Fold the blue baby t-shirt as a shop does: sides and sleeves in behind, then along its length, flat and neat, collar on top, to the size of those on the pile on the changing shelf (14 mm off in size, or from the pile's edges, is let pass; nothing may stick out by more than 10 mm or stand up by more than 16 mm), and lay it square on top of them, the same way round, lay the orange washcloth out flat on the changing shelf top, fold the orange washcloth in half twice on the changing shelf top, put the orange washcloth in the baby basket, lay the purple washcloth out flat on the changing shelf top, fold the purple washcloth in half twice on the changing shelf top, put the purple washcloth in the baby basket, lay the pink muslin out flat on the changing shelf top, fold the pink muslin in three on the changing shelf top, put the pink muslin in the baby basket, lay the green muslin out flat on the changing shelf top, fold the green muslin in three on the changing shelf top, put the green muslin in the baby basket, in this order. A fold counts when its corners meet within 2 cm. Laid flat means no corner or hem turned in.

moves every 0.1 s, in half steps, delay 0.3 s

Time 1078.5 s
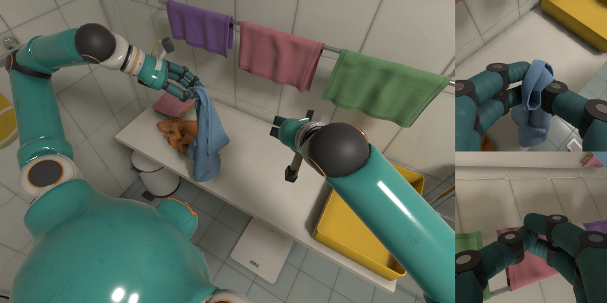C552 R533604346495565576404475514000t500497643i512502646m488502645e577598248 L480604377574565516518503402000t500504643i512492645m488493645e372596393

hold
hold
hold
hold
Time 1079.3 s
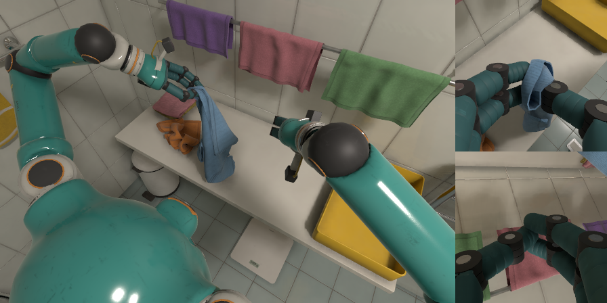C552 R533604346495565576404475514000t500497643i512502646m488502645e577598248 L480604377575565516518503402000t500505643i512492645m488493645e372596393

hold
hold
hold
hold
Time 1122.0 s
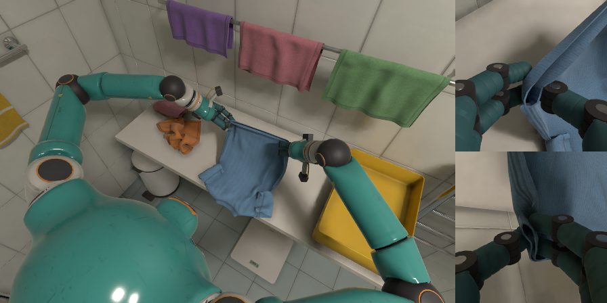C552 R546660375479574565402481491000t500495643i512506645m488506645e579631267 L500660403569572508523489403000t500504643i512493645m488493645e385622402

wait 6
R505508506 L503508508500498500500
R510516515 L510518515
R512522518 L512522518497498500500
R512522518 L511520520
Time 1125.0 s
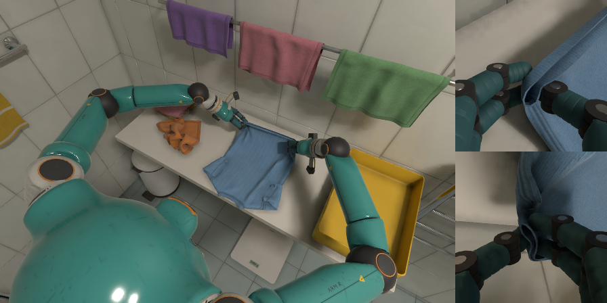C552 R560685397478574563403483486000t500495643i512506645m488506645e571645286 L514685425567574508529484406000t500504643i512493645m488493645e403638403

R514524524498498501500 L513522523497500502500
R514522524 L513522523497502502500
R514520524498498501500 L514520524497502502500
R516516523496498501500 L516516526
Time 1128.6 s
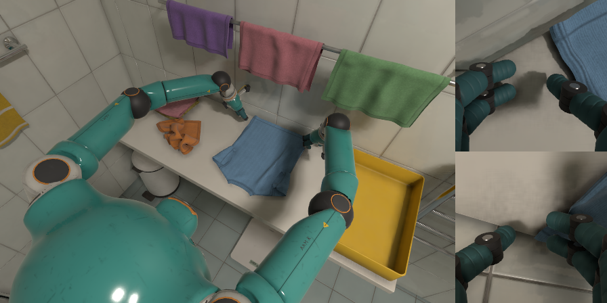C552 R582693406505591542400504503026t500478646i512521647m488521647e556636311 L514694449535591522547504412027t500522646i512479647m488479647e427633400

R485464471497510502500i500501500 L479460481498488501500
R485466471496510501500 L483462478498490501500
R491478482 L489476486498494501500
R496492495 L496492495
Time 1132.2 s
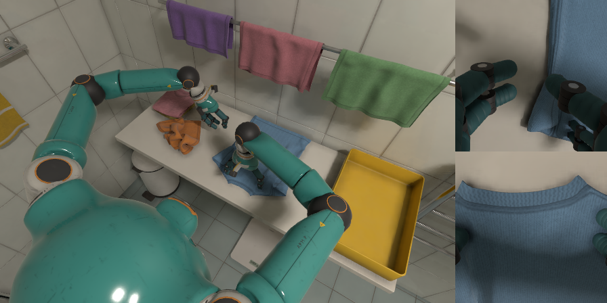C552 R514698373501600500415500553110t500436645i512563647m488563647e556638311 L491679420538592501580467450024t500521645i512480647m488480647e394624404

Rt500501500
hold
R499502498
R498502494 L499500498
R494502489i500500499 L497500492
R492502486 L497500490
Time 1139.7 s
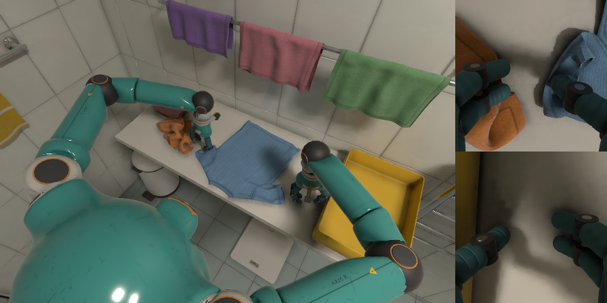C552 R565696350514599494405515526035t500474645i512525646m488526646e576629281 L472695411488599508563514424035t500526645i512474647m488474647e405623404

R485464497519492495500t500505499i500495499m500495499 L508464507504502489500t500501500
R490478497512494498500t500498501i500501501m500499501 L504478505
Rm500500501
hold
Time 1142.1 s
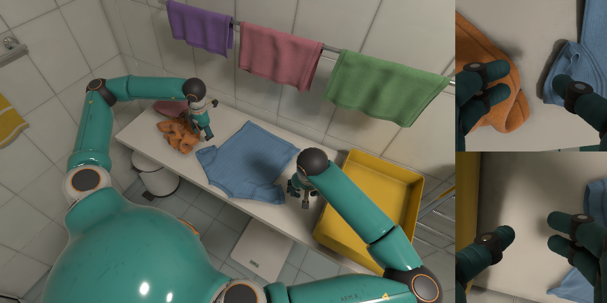C552 R560684349519597518403515521028t500477645i512522647m488522647e586639275 L474684413500599513564510424036t500527646i512474647m488474647e399634411

hold
hold
hold
R468492518500508503500 L514500512500496497500t500499500i500501500m500501500
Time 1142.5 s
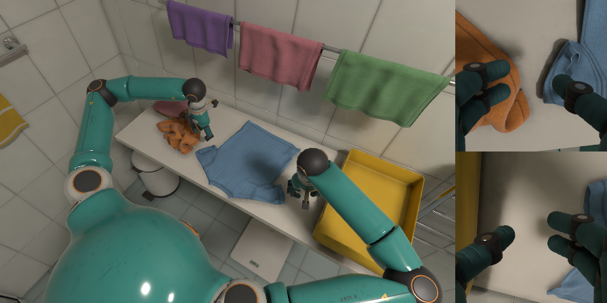C552 R560683349519597518403515522028t500477645i512522647m488522647e586639275 L474684413500599513564510424036t500527646i512474647m488474647e399633411

R435482534499516506500 L529498523503494495500
R420478544501520507500 L535498528505494493500t500496499i500504499m500504499
R418480542501520507500 L536500525507496492500t500498500i500502500m500502500
R421482542501518507500e470482578 L537500524507496492500t500496499i500504499m500503499
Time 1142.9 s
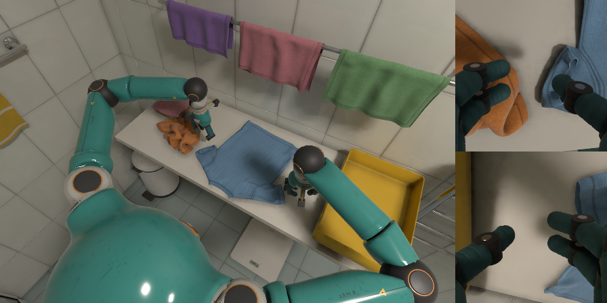C552 R554682352518597517405513527028t500477645i512522647m488522647e585639283 L477683415501599514566510425035t500526646i512475647m488475647e401634412

R423486541501518507500e466472570 L536500523504494492500t500499500i500501500m500501500
R425490544503520508500 L537500524504494492500t500497499i500503499m500503499
R431494542502518506500 L536500523507496492500t500501500i500499500m500499500
R456500528501510504500e473474537 L524500514t500497500i500503500m500502500
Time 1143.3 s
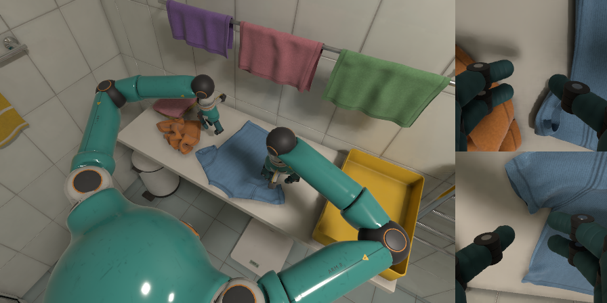C552 R537678362515598515409508541028t500477645i512522647m488522647e578636300 L485683420506598518569509428028t500523645i512478646m488478646e407635412

Re490450500 L508500504502498499500t500494499i500505499m500504499
Re495438484 Lt500492498i500506499m500506499
R499498498501500502500e493436482 Lt500503501i500498501m500498501e497496500
R500504500e489428480
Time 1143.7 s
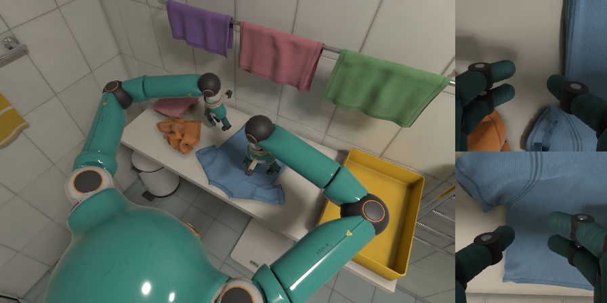C552 R527677368514598515413505549028t500477645i512522647m488522647e572630308 L490683424509598520571508430023t500520645i512480646m488480646e410636413

Re485434484 Lm500496501
R500498500500500500500e484444487 Li500498500
R502500499e481448489
R498500501e480450491 L501500502
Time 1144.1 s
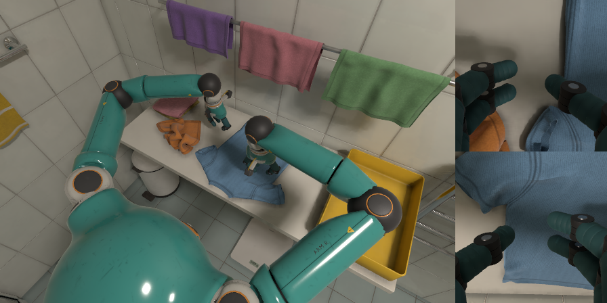C552 R527677368514598515413504549028t500477645i512522647m488522647e570617305 L490683424509598520571508430026t500522645i512479647m488479647e410636413

R475502517500508503500e467462516 L515502509500500497500
R445502536501518507500e445466544 L534502517502498496500
R431504545499522508500e411432545 L542504520502496496500t500499500m500501500
R435504544501522507500e386412537 L541504519502496496500
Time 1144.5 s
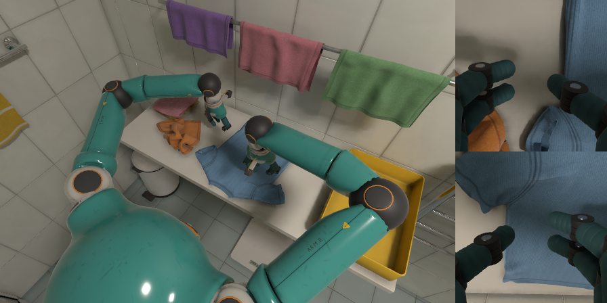C552 R527677368513598515413504549028t500477645i512522647m488522647e567608303 L491683424509597520571508430028t500523645i512478647m488478647e410636413

R438502544502522506500e381422531 L542500518503498495500i500501500
R434506545502522509500e382450535 L548504518503498495500
R430506550502524509500t500499500i500501500m500501500e386470537 L549506520503496495500m500501500
R429510552502524509500e392488538 L546510519503496495500
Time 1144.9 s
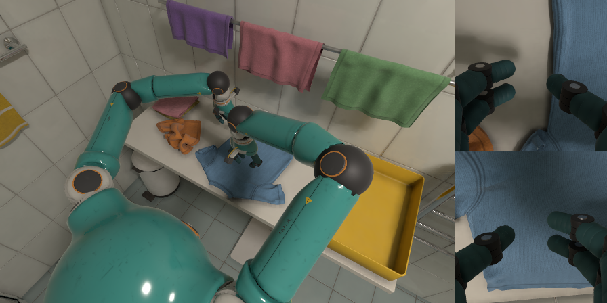C552 R513678378511599514422500562028t500477645i512522647m488522647e549595312 L499684428511597522573507432027t500522645i512478647m488479647e417637412

R427510550502524509500e398500535 L542508518503496495500t500499500i500501500m500501500
R431512548502524509500e405510532 L534510517503498495500
R434516545502524509500e408518530 L530512515505498496500
R438526544502522506500e411528530 L524518511506496501500
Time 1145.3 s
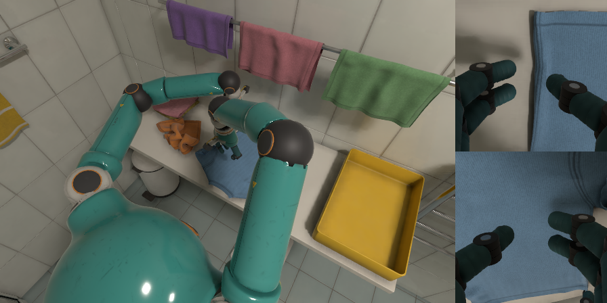C552 R496679390506599513436494577029t500476645i512523647m488523647e519588322 L510685432514596524575505434025t500522645i512479647m488479647e428638411

R442536546501522504500e411540530 L519524508507494505500
R448544547501522504500e417552530 L515528506507494505500
R456544538502518503500e433552525 L511530507507496505500
R477524519e465526510 L505516503502498503500
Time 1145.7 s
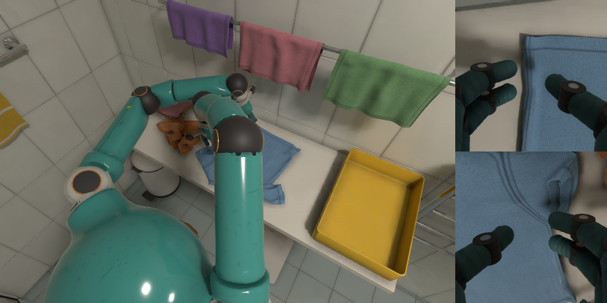C552 R483684400504599513451491586030t500476645i512523647m488523647e500594329 L516689435514595528577508437024t500521645i512480647m488480647e434640410

R494506505
hold
L500502500
hold
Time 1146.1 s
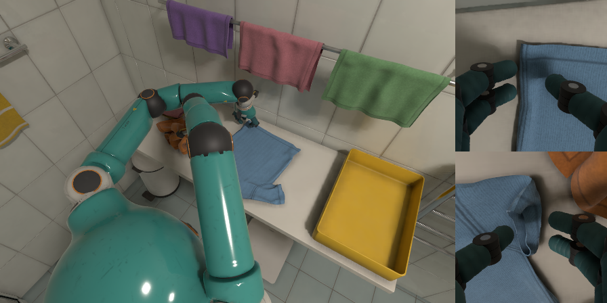C552 R477690406504599514458489590030t500476645i512523647m488523647e491601332 L517693436511595530578511438024t500521645i512480647m488480647e436642409

hold
hold
L500502500
hold
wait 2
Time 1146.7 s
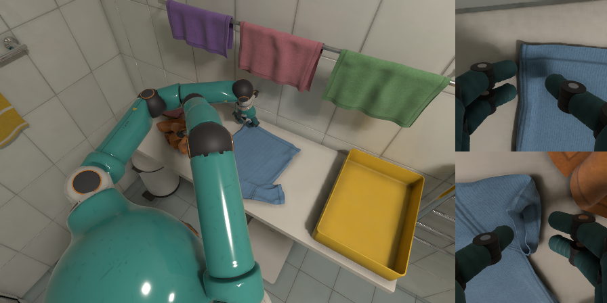C552 R477690405504599514458489590030t500476645i512523647m488523647e491601332 L517693436511595530578511438024t500521645i512480647m488480647e436641409

R503516498 L497510502
R503530495 L495520504
R502532496 L497522502
R500522497 L500516500
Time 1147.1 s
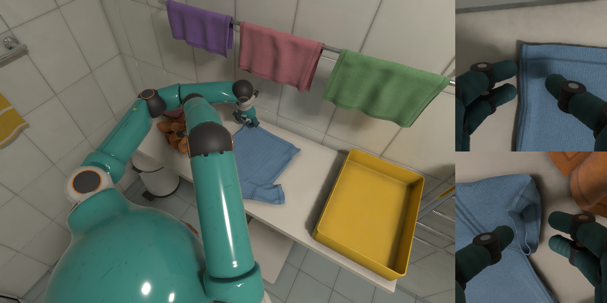C552 R477691405504599514458489590030t500476645i512523647m488523647e491601332 L517694436511595530578511438024t500521645i512480647m488480647e436642409

R500514500 L500510500
R500510500 L500508500
hold
Lt500501501
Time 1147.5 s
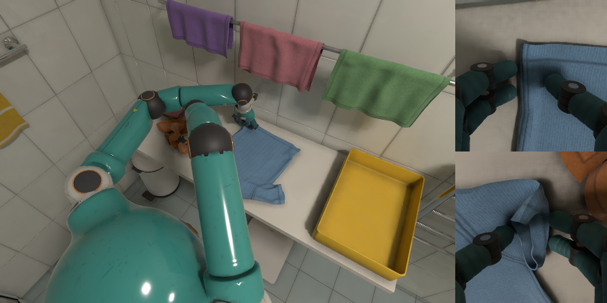C552 R477696405504599514458489590030t500476645i512523647m488523647e491603333 L517697436511595530578511438024t500520645i512480647m488480647e436643409

Lt500502501
hold
Rm500499500 Lt500501501
Rt500504499i500496499m500496499 Lt500497499i500503499m500503499
Rt500509498i500492498m500492498 Lt500493498i500506498m500506498
Rt500512496i500490497m500490497 Lt500490496i500509497m500509497
Rt500510497i500491498m500491498 Lt500490497i500508498m500508498
Rt500507498m500493498 Lt500493498i500506499m500506499
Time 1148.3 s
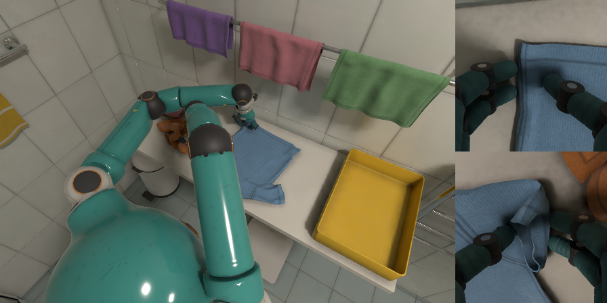C552 R477696405504599514458489590025t500479645i512521646m488521646e491603333 L517697436511595530578511438020t500518645i512481646m488481646e436644409

Ri500495499m500495499 Lt500499500i500502500m500502500
Rt500504500 Lt500503502i500499501m500499501
Ri500496500m500497500
Rt500504499i500496499m500496499 Lm500499501
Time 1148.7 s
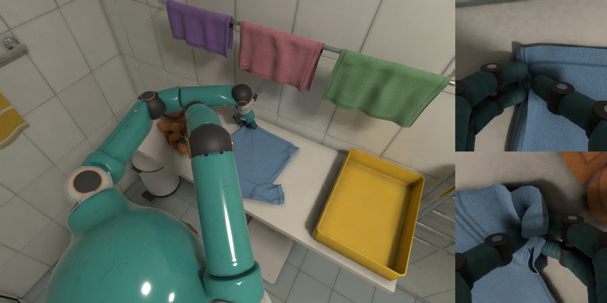C552 R477697405504599514458489590004t500490641i512512644m488511644e491603333 L517698437511595530578511438001t500508641i512490644m488489644e436644409

Rt500505498i500495499m500496499 Lt500499500i500501500m500501500
Ri500495499m500496499 L500502500t500497499i500502500m500502500
Rt500505498 Lt500496499i500503500m500503500
R500502500m500496499 Lt500495498i500504499m500504499
Rt500506498i500495498 Lt500494498i500505499m500506499
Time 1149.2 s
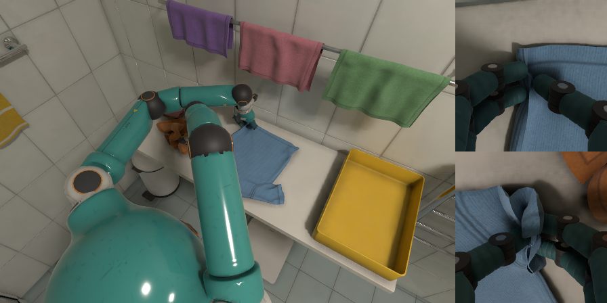C552 R477697405504599514458489590000t500491642i512509644m488508644e491603333 L517698436511595530578511438004t500510643i512489645m488489644e436644409

Lt500495498i500505498m500506498
Rm500496499 Lt500496499m500506499
Rt500506498i500494498 Lt500496499i500503499
hold
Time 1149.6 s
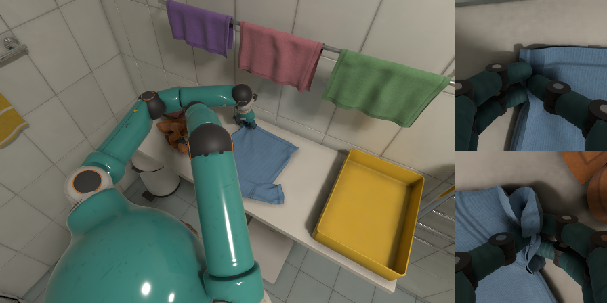C552 R477697405504599514458489590000t500492642i512509645m488507644e491603333 L517698436510595530578511438000t500505641i512494644m488491644e436644409

Lt500495498i500503499m500506498
Rt500507497m500495498
Li500503499
Ri500493498 Lm500507498
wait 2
R502492499 L503496500t500495498i500503499
R503482498500498503500 L506488498499502498500
R506478498501498504500 L506482495498504497500
R506480498504498505500 L505482496t500498500i500500501m500504499
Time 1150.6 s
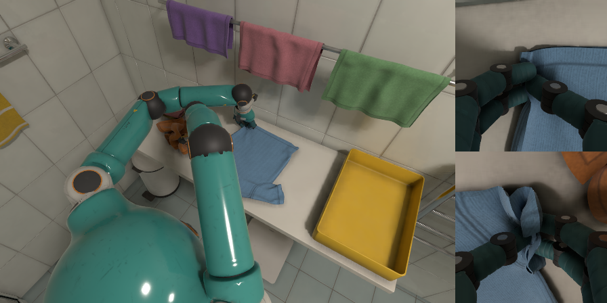C552 R477697405504599514458489590000t500492643i512508645m488507644e491603333 L517697436510595530578511438000t500504642i512496643m488492645e436644409

R506482495504496505500 L505484496500502503500t500501501i500498502m500502500
R508482494504494505500 L506486495503500508500i500499501
R509484493502492503500 L508488494505500509500t500499500m500503499
R509486493502492503500 L508492494506500508500i500501500
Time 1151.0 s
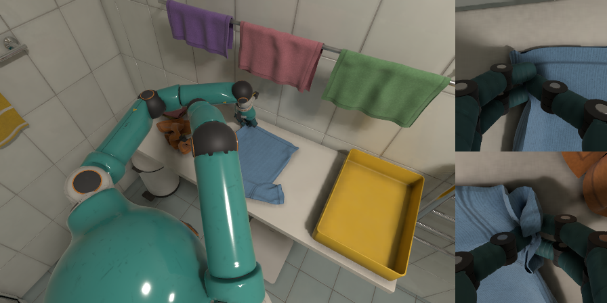C552 R478693404501599516456486589000t500492643i512508645m488507644e493600332 L518694436512595529577510437000t500504643i512496644m488492646e436643409

R511488491504492505500 L509492493505500506500
R513490490504494505500 L507494492503500508500
R509494493501496502500 L506496495502500506500m500503499
R503498498500498500500
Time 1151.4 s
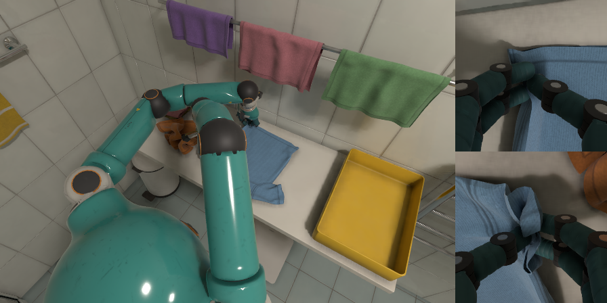C552 R480689402496598518451482586000t500492643i512508645m488507644e498595329 L519692434506594533576517437000t500505644i512495645m488492646e441640407

L498500501
Lt500498499
hold
hold
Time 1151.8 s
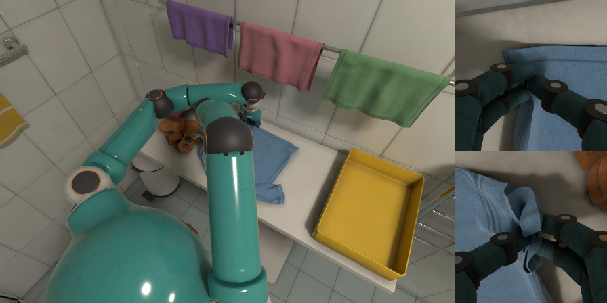C552 R481688401495598519450481584000t500492643i512508645m488507644e500593328 L520691433504594534575520437000t500505644i512495645m488493646e443640406

hold
hold
hold
hold
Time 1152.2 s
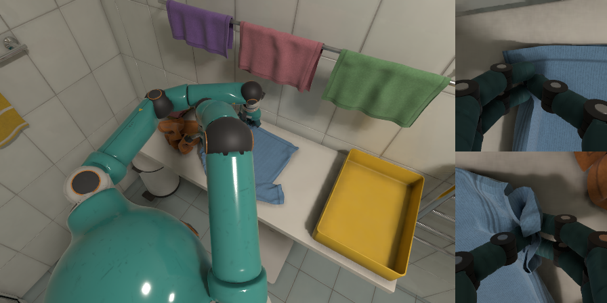C552 R481688401495598519450481585000t500492643i512508645m488507644e500593328 L520691433504594534575520437000t500505644i512495645m488493646e443640406

hold
hold
hold
hold
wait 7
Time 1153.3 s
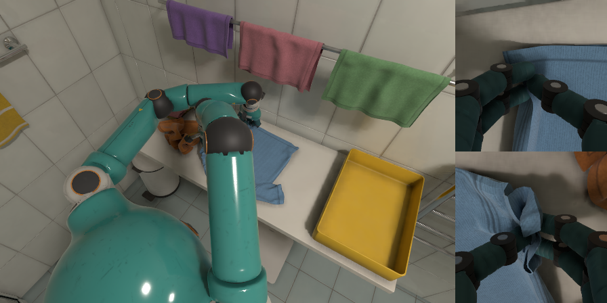C552 R481688401495598519450481585000t500492643i512508645m488507644e500593328 L520691433504594534575520437000t500505644i512495645m488493646e443640406

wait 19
R508496491503494500500 L508496494502500503500
R518490483504486502500 L514492489505500506500
R523486481505484503500 L517492486506500508500
R523490481505484503500 L516496488505500509500
R520494484504484502500t500507497 L514498489503500508500
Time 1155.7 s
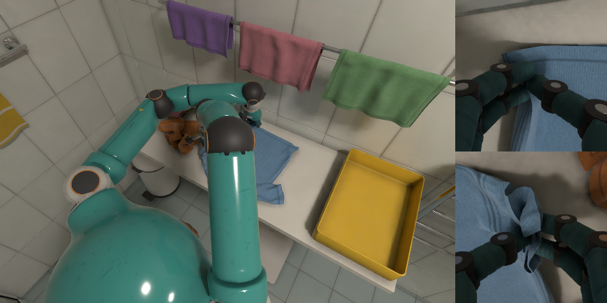C552 R483687399494598520446480582000t500492643i512508645m488507644e503591326 L521690432502594535575522438000t500505644i512495645m488493646e446639405

R519496482504484502500 L513498490504500505500
R520496484504486502500 L511498488504500505500
R520496484504486502500 L511500488504500505500
R519498485506486501500 L513500490504500505500
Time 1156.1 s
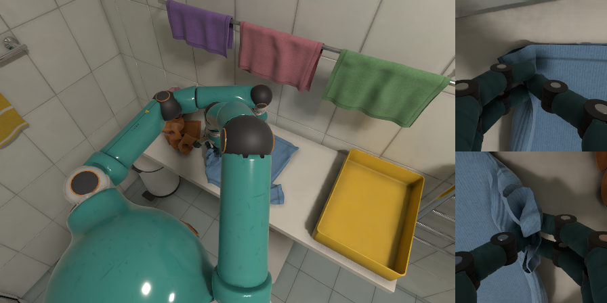C552 R487686395489597522437476574000t500492643i512508645m488507644e510588323 L524690430497592538574528438000t500505644i512495645m488493646e451638402

R518500483506486501500 L513500490502500506500
R518500483506484501500 L511500488502500506500m500503499
R519502485506484501500m500495498 L511502488504500505500
R519504485506486501500 L513504490504500505500
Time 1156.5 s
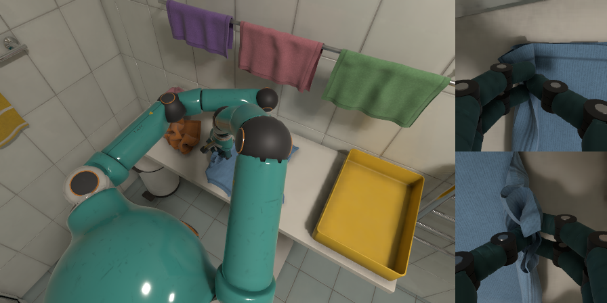C552 R491685392486596525430473566000t500493643i512508645m488507644e517586320 L527689428493591540572532439000t500505644i512495645m488493646e456638399

R518504483506486501500e542502489 L513504490504500505500
R519506485507486502500e545506489 L513504490504500505500
R519508485505486503500t500507497 L514504489504500505500
R519510482506484501500 L513508487503500508500
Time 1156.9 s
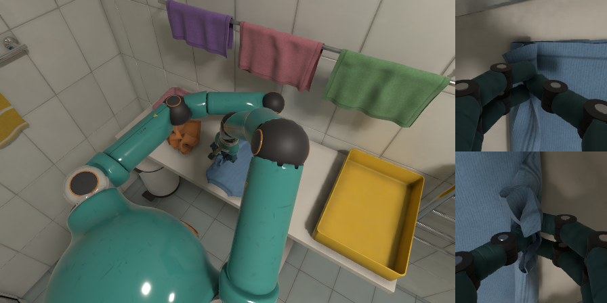C552 R495686389483595527423470556000t500493643i512508645m488507644e524585317 L529690425490590543571536440000t500505644i512495645m488493646e460638396

R521512481507482499500e547510485 L514508486503500508500
R524516478507482499500i500493497e553514486 L514512486504500505500
R523516481507484502500e548516487 L514512486504500505500
R513510490506490501500e528508490 L511508491
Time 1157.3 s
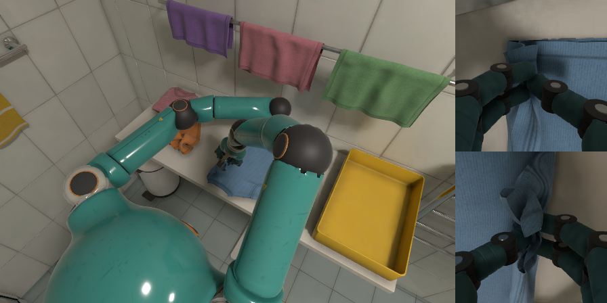C552 R499688385478593529417466545000t500493643i512509646m488507644e533587315 L532691423486588545569541441000t500505644i512495645m488493646e465639392

hold
hold
R500500500
hold
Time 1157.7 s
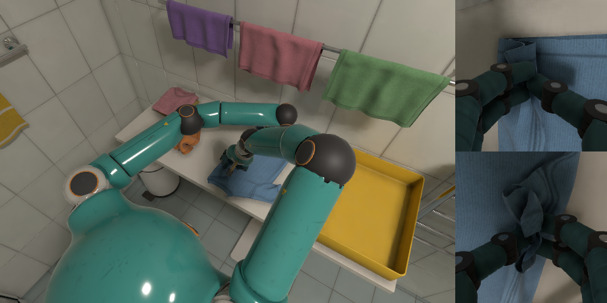C552 R502691382476592531414465537000t500493643i512508646m488507644e540589313 L534693421484587546568544442000t500505644i512495645m488493646e469640388

hold
hold
hold
hold
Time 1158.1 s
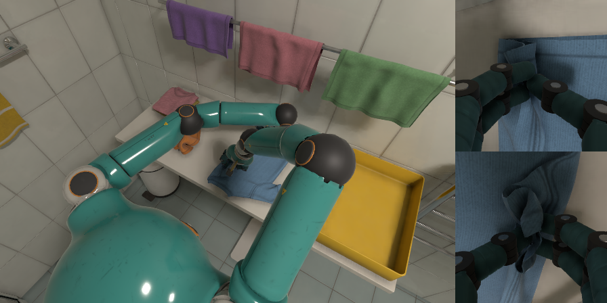C552 R502691382476592531414465537000t500493643i512509646m488507644e540589313 L534693421484587546568544442000t500505644i512495645m488493646e468640389

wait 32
R492502506498500497500 L503502495498500497500
R484502512494500492500 L507504492495500494500
R483502514494500489500 L505504493497500492500
R487504510494500489500 L505502496497500492500
R495504504493500491500t500504498i500495498m500497499 L503500498494500492500t500501500i500499500m500501499
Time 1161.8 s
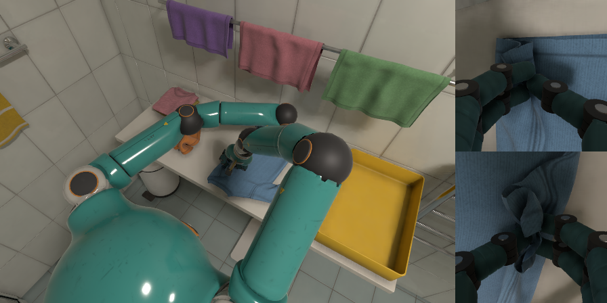C552 R501691383478593529413468538000t500493643i512508646m488507644e537589315 L535694420486588545569541441000t500505644i512495645m488493646e468640389

R498502501491500492500t500497501i500502500m500504501e487506513 L502500499494500492500t500505501i500495501m500498500
R498502501491500492500t500492502i500506501m500507502 L498500501495500491500t500510502i500491501m500493501
R498504501493498491500t500491502i500507501m500509502e493510513 L500500500495500491500t500508502i500493501m500494501
R498502501493498491500t500490502i500508501m500509502 L498500501494500492500t500509501i500491501m500491501
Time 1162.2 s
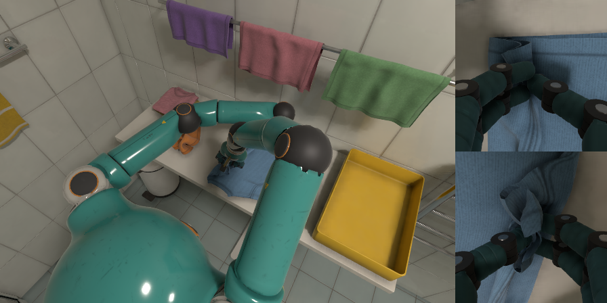C552 R500691385485596524411476540000t500492643i512509646m488507644e532589318 L535694419491590542572535440000t500507644i512494646m488493646e466640391

R503504500490500490500t500494501i500505500m500506501e494512512 L500500500494500492500t500504500i500496500m500496500
R508506497488498489500t500495500i500505500m500505500 L498498501494500489500t500505500i500494500m500494500
R513508494488498489500t500497500i500504500m500504500e500514513 L498492504492500486500m500497500
R520506489488498489500t500496500i500505500m500505500e510516510 L498488507490500485500t500504500i500496500m500496500
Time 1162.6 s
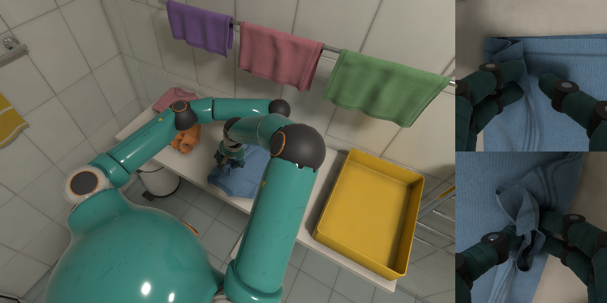C552 R500692385491598517410485540019t500481645i512517647m488517647e530591321 L535694419497592538574528438016t500517646i512484647m488484647e462641394

R526508487488498489500t500496500i500504500m500504500e518516506 L496488508490500485500t500503500i500497500m500497500
R530506486490498490500e512510503 L496490508490500485500
R530502486493498491500t500498500i500502500m500502500e513506500 L497488510490500485500
R532502485494498489500e513504497 L496492511492500486500
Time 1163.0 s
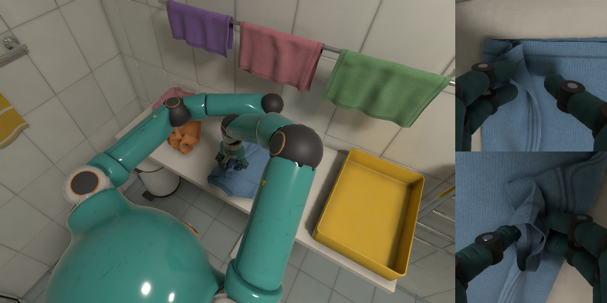C552 R504694382500600508408496539029t500477645i512522647m488522647e531594323 L535692420506595532576516437024t500521646i512480647m488480647e456641399

R532500485494498489500t500499500i500501500m500502500e515504496 L496492514493500488500t500501500i500499500m500499500
R529500485494498489500t500499500i500501500m500501500e516504495 L494496512492500486500
R523500487495498491500e513504497 L494496512492500486500
R518496488498498494500e514498492 L493494511494500489500
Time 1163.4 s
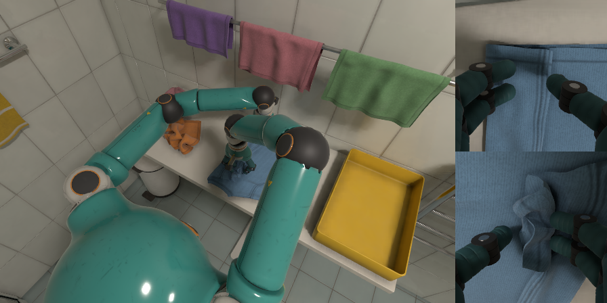C552 R511694379507600503408505538032t500475645i512524647m488524647e535595322 L535690423516595526577504436027t500522646i512479647m488479647e450641403

R514488489503496498500t500501500i500499500m500499500e516492485 L493496508495500491500
R511476488506496498500t500504499i500497499m500497499e517484476 L493498508494500492500
R508466488506496498500t500502500i500498500m500498500e520486474 L493498508494500492500
R505456491506496498500t500503499i500497499m500497499e524488473 L493498508495500491500
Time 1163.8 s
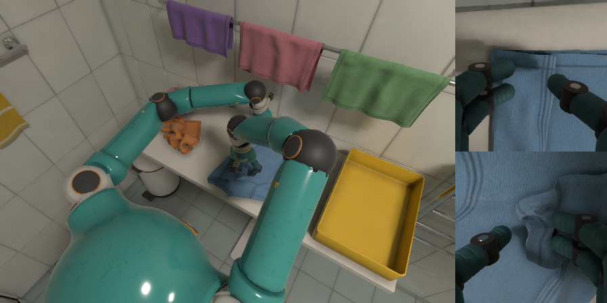C552 R515693376511599503407510536033t500474645i512525647m488525647e538594320 L534689425524595521577494437028t500523646i512478647m488478647e445642405

R504456492t500499500i500500501m500500501e526492474 L492500506497500492500
R502470496503498498500i500501500e516496485
Rm500501500e506500495
R500500500500500500500
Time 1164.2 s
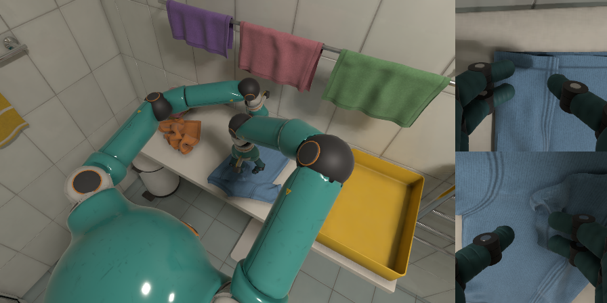C552 R517685375512599507407509534028t500477645i512522646m488522646e541592316 L532688426529594518577488437028t500523646i512478647m488478647e442643407

hold
R500500500
hold
hold
